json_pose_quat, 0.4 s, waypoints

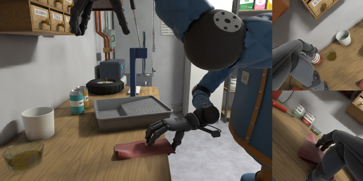R 424 9 -1, 56 14 -82, 78 26 57, 72, tips 17 2 124, 28 91 125, 6 91 125, -17 91 121. L 581 138 394, 0 0 -100, -100 0 0, 96, tips 17 13 122, 29 -106 123, 6 -107 125, -18 -107 121. Camera 460 645 365, 7 -97 -24, -100 -7 -1
{"right": {"position": [0.424, 0.009, -0.001], "rotation": [0.193, 0.563, 0.770, 0.232], "gripper": 0.072, "thumb": [0.017, 0.002, 0.124], "index": [0.028, 0.091, 0.125], "middle": [0.006, 0.091, 0.125], "ring": [-0.017, 0.091, 0.121]}, "left": {"position": [0.581, 0.138, 0.394], "rotation": [0.001, -0.707, 0.707, 0.000], "gripper": 0.096, "thumb": [0.017, 0.013, 0.122], "index": [0.029, -0.106, 0.123], "middle": [0.006, -0.107, 0.125], "ring": [-0.018, -0.107, 0.121]}}

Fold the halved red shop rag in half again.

{"right": {"position": [0.421, 0.008, 0.000], "gripper": 0.068, "thumb": [0.016, 0.003, 0.124], "index": [0.028, 0.087, 0.125], "middle": [0.006, 0.086, 0.125], "ring": [-0.017, 0.087, 0.121]}}
